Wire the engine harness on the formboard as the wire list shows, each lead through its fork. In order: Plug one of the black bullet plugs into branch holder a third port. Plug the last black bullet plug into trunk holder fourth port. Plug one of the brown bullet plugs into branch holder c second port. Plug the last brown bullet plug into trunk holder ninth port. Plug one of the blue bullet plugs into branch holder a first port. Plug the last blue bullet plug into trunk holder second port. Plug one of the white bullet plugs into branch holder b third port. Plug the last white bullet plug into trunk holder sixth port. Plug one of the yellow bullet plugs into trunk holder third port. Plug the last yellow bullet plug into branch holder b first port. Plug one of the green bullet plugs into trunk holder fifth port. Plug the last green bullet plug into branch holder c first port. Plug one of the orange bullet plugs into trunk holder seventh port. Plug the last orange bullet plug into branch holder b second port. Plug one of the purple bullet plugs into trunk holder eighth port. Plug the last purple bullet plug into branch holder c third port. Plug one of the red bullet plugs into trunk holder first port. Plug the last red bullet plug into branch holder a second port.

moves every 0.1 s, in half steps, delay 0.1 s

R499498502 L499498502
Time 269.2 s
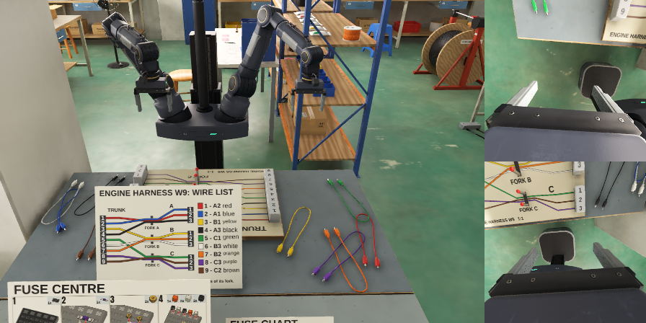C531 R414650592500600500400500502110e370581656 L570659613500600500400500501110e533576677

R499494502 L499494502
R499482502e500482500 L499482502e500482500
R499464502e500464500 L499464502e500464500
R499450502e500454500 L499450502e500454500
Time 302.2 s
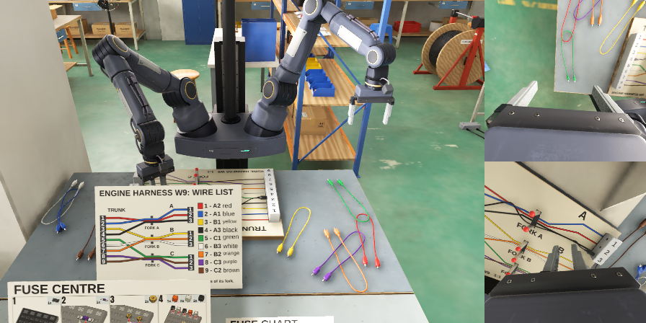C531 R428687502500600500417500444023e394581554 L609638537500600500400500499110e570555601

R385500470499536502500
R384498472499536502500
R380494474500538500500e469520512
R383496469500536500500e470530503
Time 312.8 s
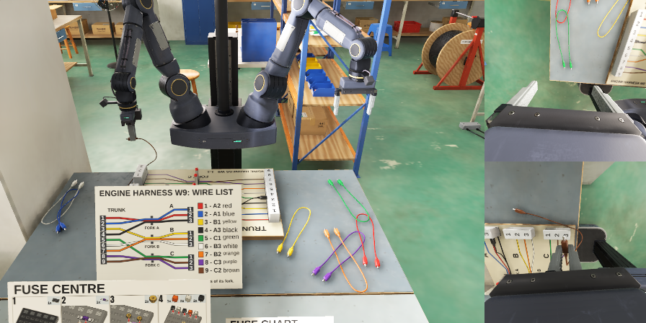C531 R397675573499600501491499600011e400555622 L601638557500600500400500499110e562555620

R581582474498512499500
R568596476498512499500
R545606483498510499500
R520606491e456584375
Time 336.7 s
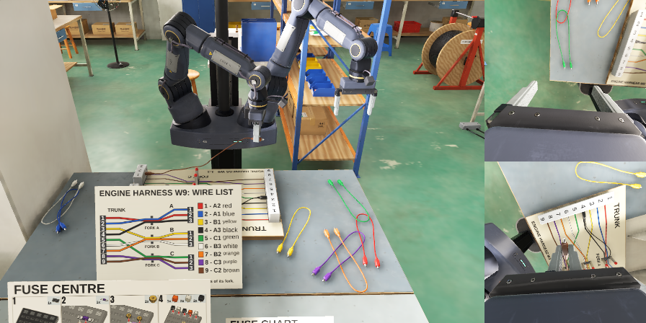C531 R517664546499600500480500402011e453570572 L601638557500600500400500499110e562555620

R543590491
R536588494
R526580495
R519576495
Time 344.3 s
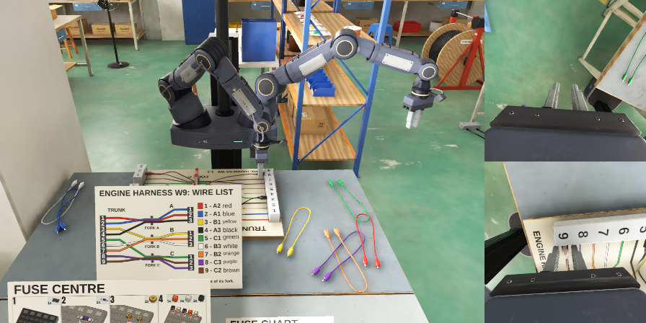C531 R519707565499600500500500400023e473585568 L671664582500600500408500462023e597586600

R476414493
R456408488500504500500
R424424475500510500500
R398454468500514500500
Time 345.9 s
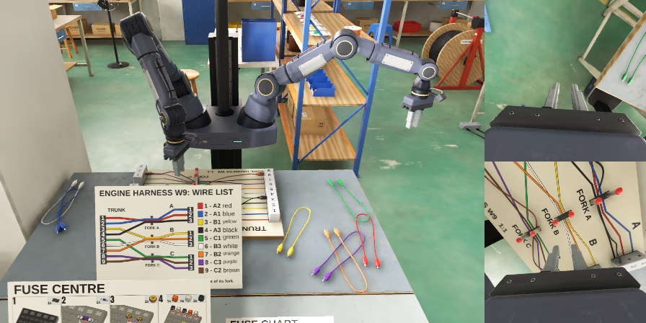C531 R436688534500600500463500407023e409568575 L671664582500600500408500462023e597586600

R379500457499516502500
R379498457500516500500
R377498456500516500500
R380498458499516502500
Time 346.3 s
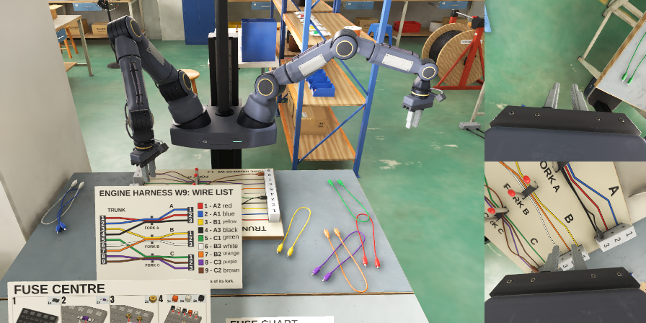C531 R411688525500600501452500412023e398571576 L671664582500600500408500462023e597586600

R384500460499516502500
R385502459498516499500
R380502458498516499500
R381500461499514502500
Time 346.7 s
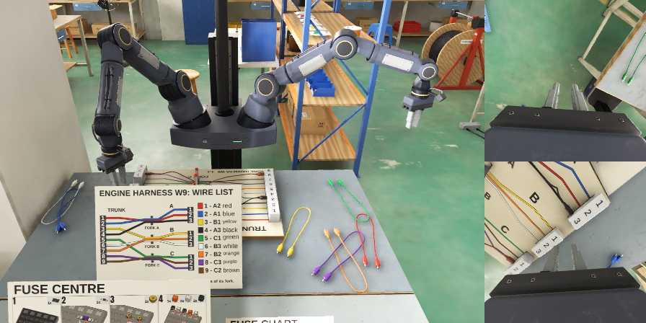C531 R387688516500600500442500418023e390578575 L671664582500600500408500462023e597586600

R378500462499516502500
R378502462500516500500
R379506460500516500500
R387516462499514502500
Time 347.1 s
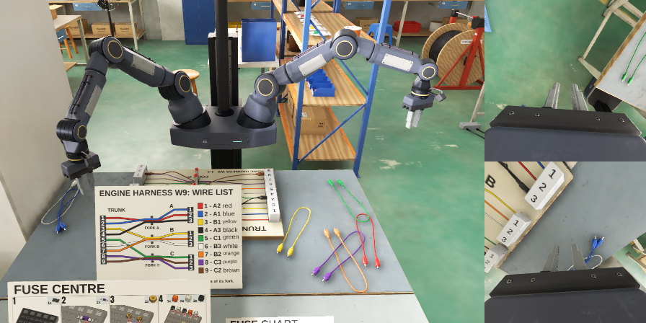C531 R365689508500600501435500424023e384585572 L671664582500600500408500462023e597586600

R400530465499514502500
R416540468499512502500
R439540477499508502500
R465530488497504501500
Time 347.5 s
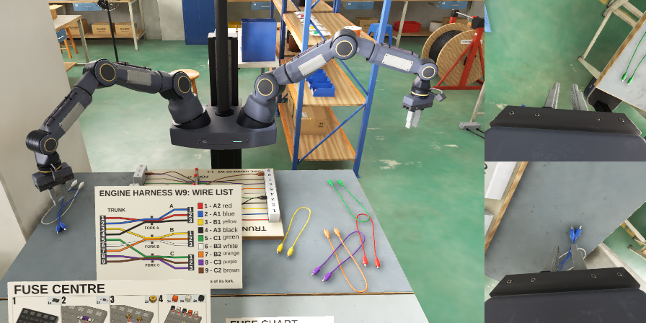C531 R344696500500600501428500431023e377606564 L671664581500600500408500462023e597586600

R486514496
hold
hold
hold
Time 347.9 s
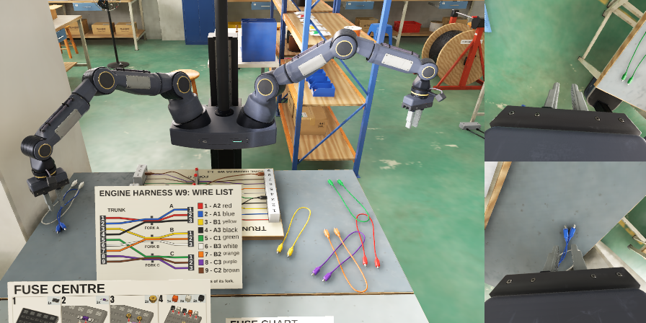C531 R342698500500600500427500431023e376608563 L671664582500600500408500462023e597586600

hold
R511520486500500500503
R525544471
R532560466
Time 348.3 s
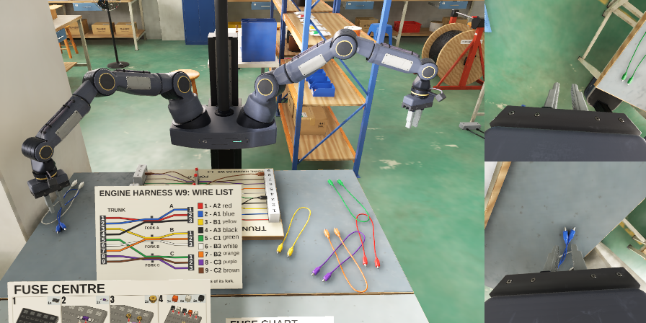C531 R345703497500600500427500431023e378613560 L671664582500600500408500462023e597586600

R526558472
R516552482500500500495
R504546493
R498536499
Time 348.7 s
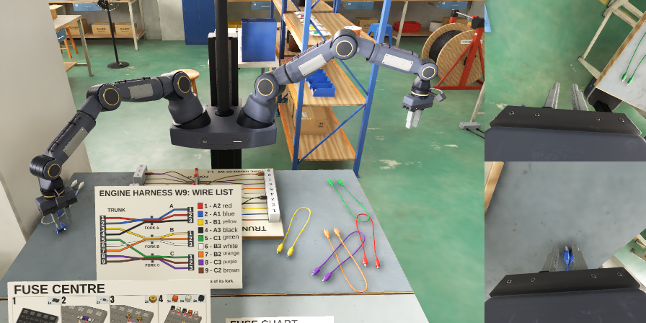C531 R348713492500600500427500431024e380621557 L671664581500600500407500462023e597586600

R496528502
R494518506
R489512510
R487506513
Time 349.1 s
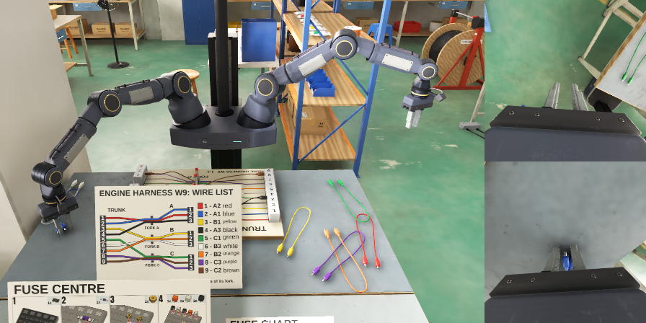C531 R347718493500600500427500431021e380626556 L671664582500600500408500462023e597586600

R485504517
R484500518
R486498520
R483498520
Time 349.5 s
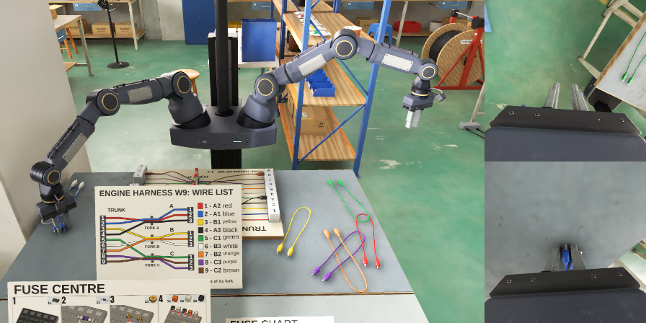C531 R344719496500600500427500431021e377625558 L671664582500600500408500462023e597586600

R485498517
R491498511
R497498505
hold
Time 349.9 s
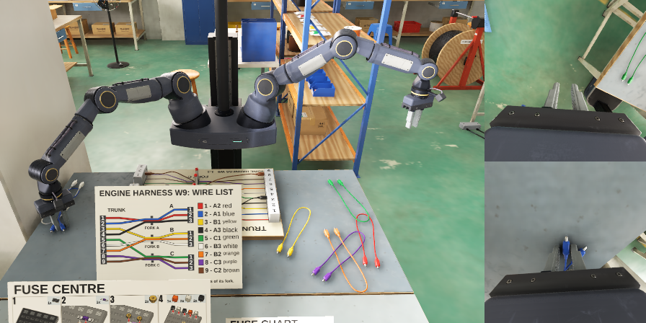C531 R342719498500600500427500431021e376624559 L671664582500600500408500462023e597586600

hold
hold
hold
hold
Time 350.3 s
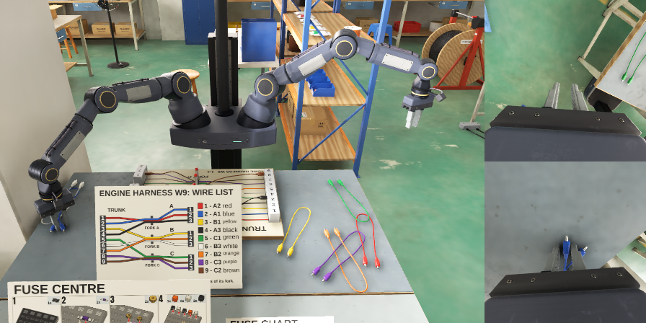C531 R342719498500600500427500431021e376624559 L671664582500600500408500462023e597586600

R499500502500500500479
hold
hold
R501498503
hold
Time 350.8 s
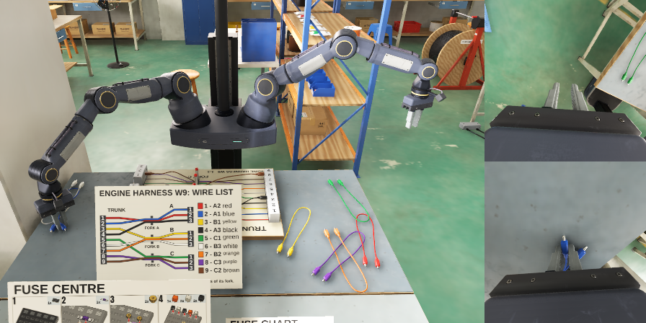C531 R342719498500600500427500431012e376624559 L671664582500600500408500462023e597586600

hold
hold
hold
R499474502
R499446502
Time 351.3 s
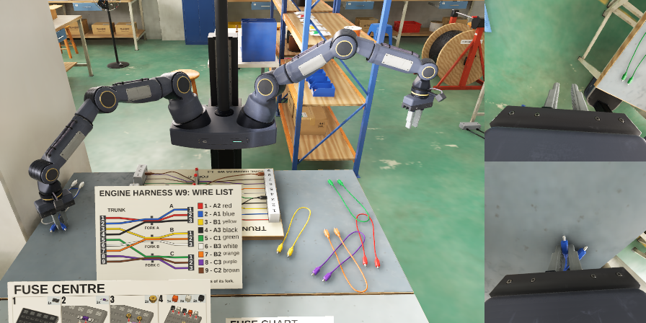C531 R342718498500600500427500431011e376623559 L671664581500600500408500462023e597586600

R498412503
R499392506
R503382511499496502500
R508380521499492506500
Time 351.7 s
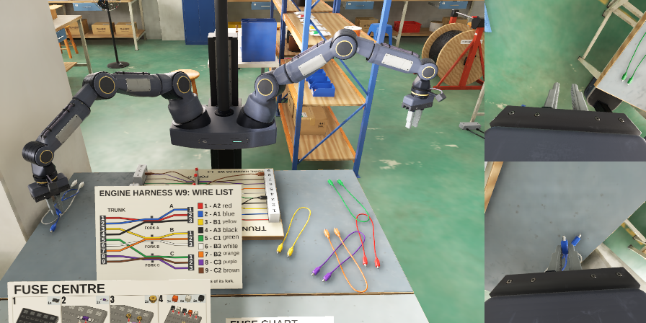C531 R342697499499600500428499431011e377607563 L671664582500600500408500462023e597586600

R510380534498486508500
R514384543498482508500
R511392551498478511500
R509392555497476512500
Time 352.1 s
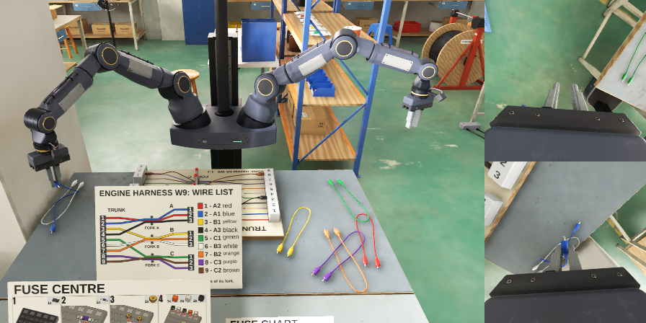C531 R345675506493600497435493424011e380590572 L671664582500600500408500462023e597586600

R511392556496476511500
R514390555496476511500
R512392554496476511500
R513390552494476510500
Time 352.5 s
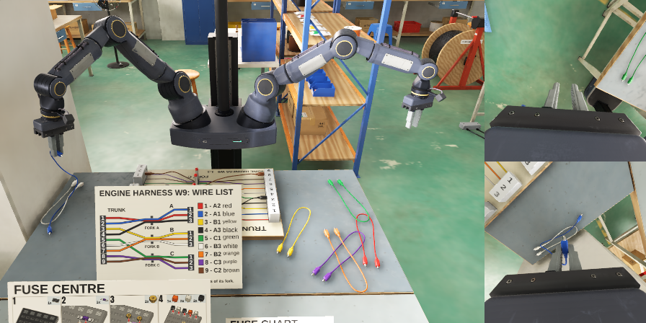C531 R347652517485598492451485414011e386572588 L671664582500600500408500462023e597586600

R516390551494476510500
R517388553493474512500
R514392550492476509500
R510400548493478508500
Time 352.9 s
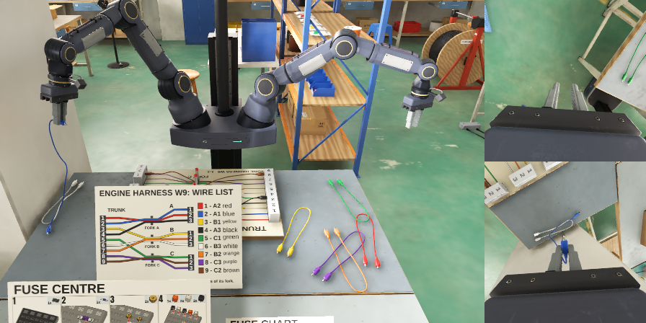C531 R351627529479596482471476407011e395558610 L671664582500600500408500462023e597586600

R507414542493480508500
R508434533494486506500
R505454522496492502500
R502464515499494502500
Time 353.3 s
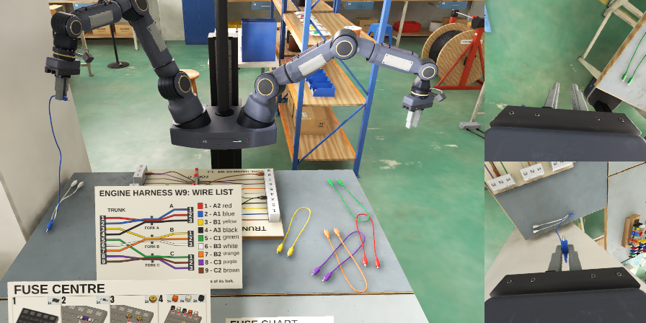C531 R353613536477594476481471406011e400555619 L671664582500600500408500462023e597586600

R499470509499496502500
R500470507
R500470507500498500500
R499472506
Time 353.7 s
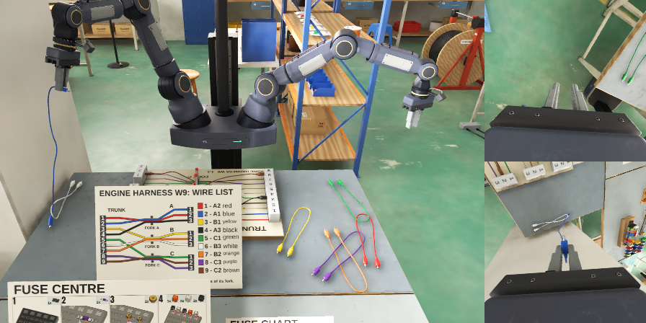C531 R353605537477594475485471406011e401555622 L671664582500600500408500462023e597586600

R498482503
hold
hold
hold
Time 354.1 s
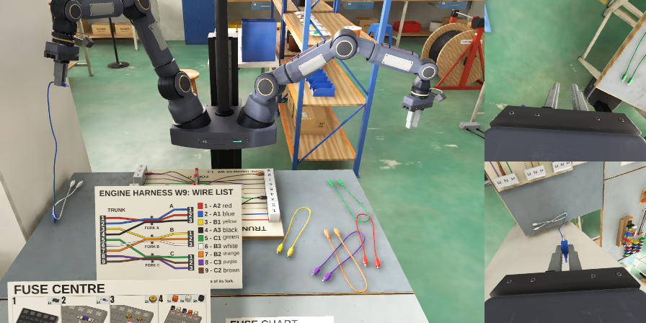C531 R353603538477594475485471406011e401555622 L671664582500600500408500462023e597586600

hold
hold
R498502503
hold
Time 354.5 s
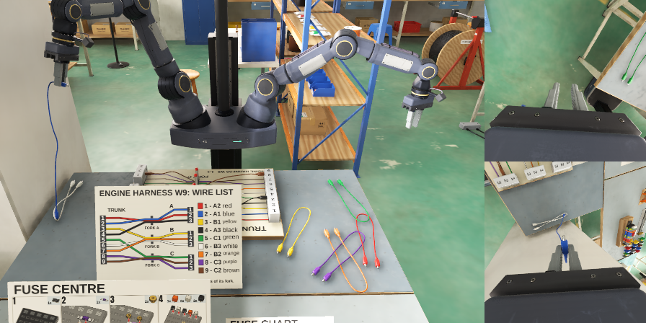C531 R353603538477594475485471406011e401555622 L671664582500600500408500462023e597586600

hold
hold
hold
hold
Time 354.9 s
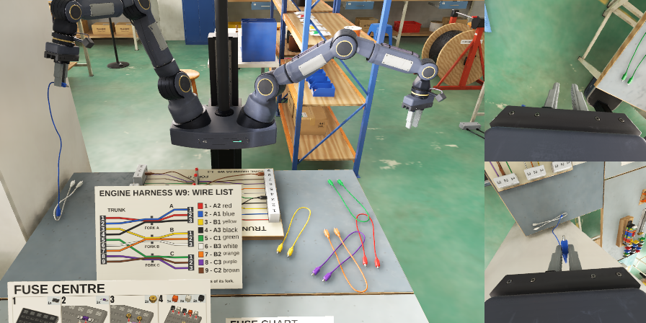C531 R353604538477594475485471406011e401555622 L671664582500600500408500462023e597586600

hold
R498486503
R498474503
R499468502
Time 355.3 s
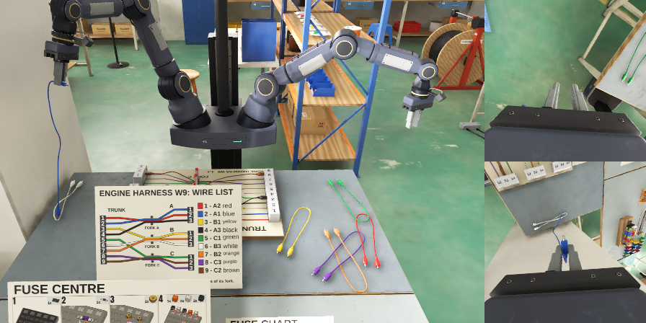C531 R353601538477594475485471406011e401555622 L671664582500600500408500462023e597586600

R501466503
R501454503
R499442502
R499430502
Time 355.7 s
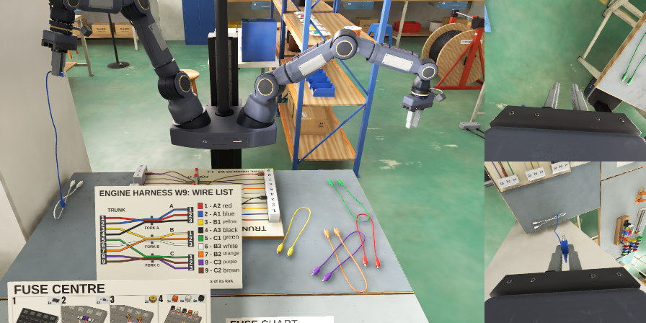C531 R354591538477594475485471406011e401555620 L671664582500600500408500462023e597586600

R499424502
R503436490497500501500
R505454477496498502500
R508474460493496503500
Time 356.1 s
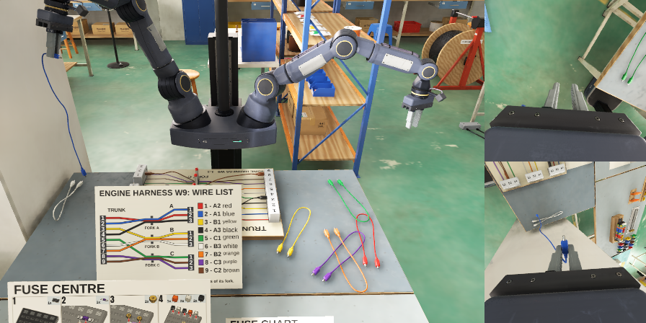C531 R354579536477594474485470406011e399556617 L671664582500600500408500462023e597586600

R508492451491494504500
R511510443490494505500
R510520445490494505500
R511528443490494505500
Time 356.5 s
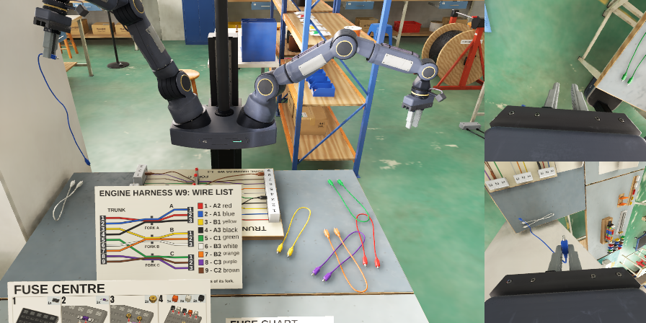C531 R357579525475591467490464407011e398557611 L671664582500600500408500462023e597586600

R511528443488494504500
R511528443489494503500
R510528445491494504500
R513528444490494505500
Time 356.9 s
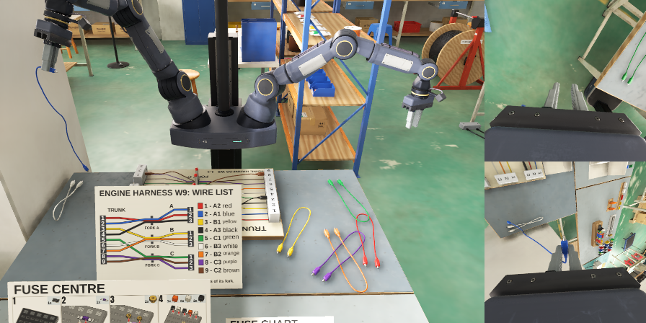C531 R360585511474587459496457410011e397558606 L671664581500600500407500462023e597586600

R513528444488494504500
R511526446489494503500
R509528447491494504500e487512476
R508530456493496503500e489512479
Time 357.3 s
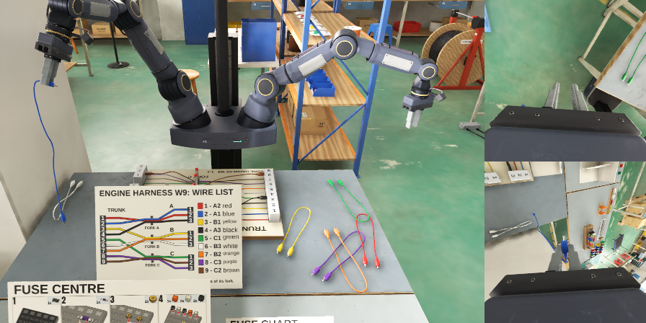C531 R363592499473583452501450413011e395560601 L671664582500600500408500462023e597586600

R506532471
R512548484506500494500
R519568493517504487500
R525594497529506480500
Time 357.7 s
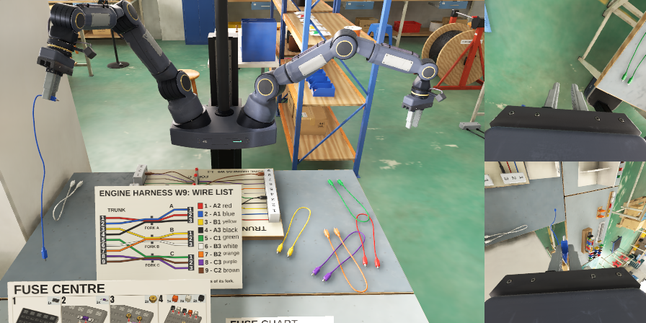C531 R366602494476586456499454411011e394563596 L671664582500600500408500462023e597586600

R533604496532510477500
R537604501531524476500
R536592506526542481500
R533582511519556484500
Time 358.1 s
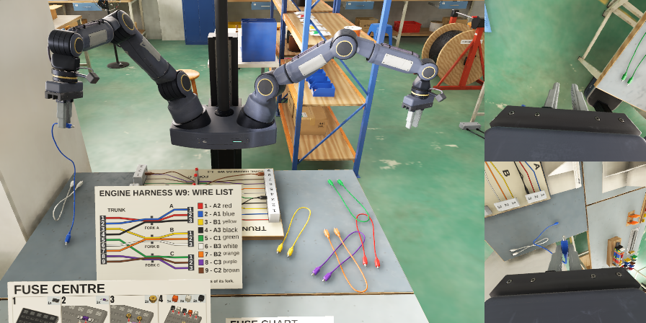C531 R373624493485597479476476406011e394569583 L671664581500600500407500462023e597586600

R529566510513562487500
R525554513507566488500
R523546512505566491500
R521538512503566495500
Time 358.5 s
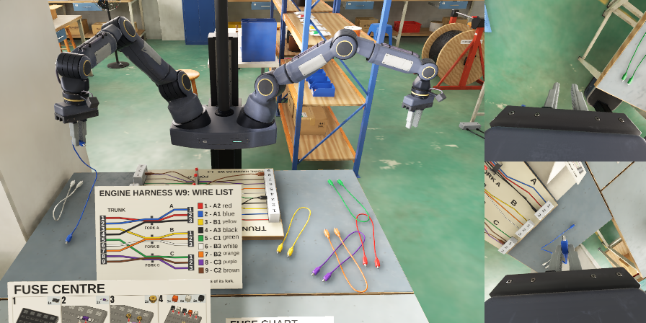C531 R378635495487599491439485422011e395571579 L671664582500600500408500462023e597586600

R521536512501568494500
R519534511500568496500
R519532511500566496500
R519534511500568496500
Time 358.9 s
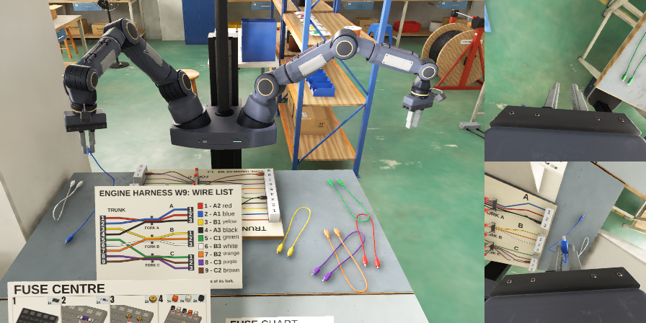C531 R383643497488599499409488460011e398572575 L671664582500600500408500462023e597586600

R519534511499566495500
R520534510498568496500
R523534509498566496500
R524538507498568496500
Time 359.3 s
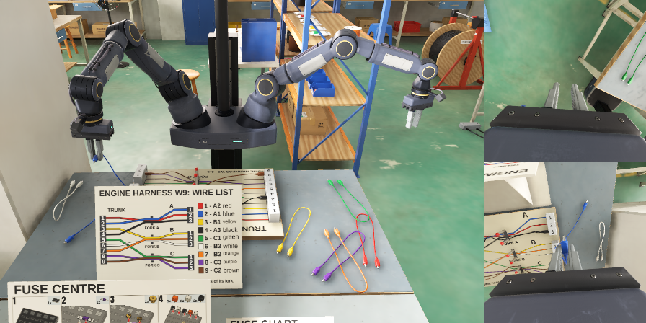C531 R388651499492600503401491514011e401573573 L671664582500600500408500462023e597586600

R525538506498566496500
R528542503498568496500
R531546500497566498500
R536552494497568498500
